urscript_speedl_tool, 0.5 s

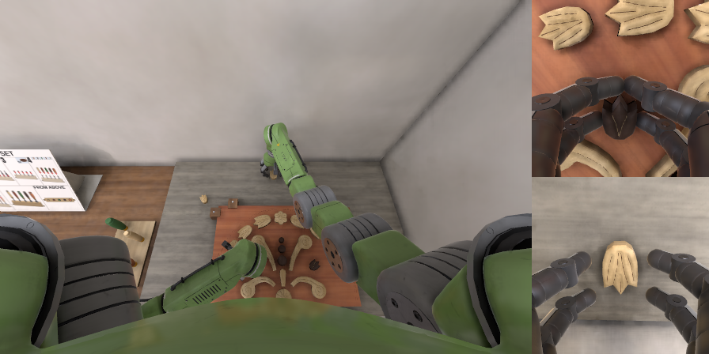R 37 798 483, 0 100 0, -100 0 -6, 45, tips 18 -31 147, 18 30 147, -18 30 147, -18 -30 147. L -72 777 93, -11 99 9, 57 -1 82, 0, tips 18 9 142, 18 -5 141, -18 -21 146, -18 21 146. Base. Head 0 60. Camera 835, 0 87 49, 100 0 0

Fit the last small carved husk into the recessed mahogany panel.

speedl(in_tool([-0.002, -0.002, 0.027, 0.00, 0.01, 0.00]), a=5) # right
rq_move(163) # right
set_thumb([0.000, 0.000, 0.000]) # right
set_index([0.000, 0.000, 0.000]) # right
set_middle([0.000, 0.000, 0.000]) # right
set_ring([0.000, 0.000, 0.000]) # right
speedl(in_tool([-0.007, 0.000, 0.009, 0.01, -0.11, -0.01]), a=5) # left
rq_move(255) # left
set_thumb([0.000, 0.002, 0.001]) # left
set_index([0.000, 0.000, 0.001]) # left
set_middle([0.000, 0.000, 0.000]) # left
set_ring([0.000, -0.002, 0.000]) # left
set_base([0.000, 0.000, 0.000])
set_head([0.00, 0.00])
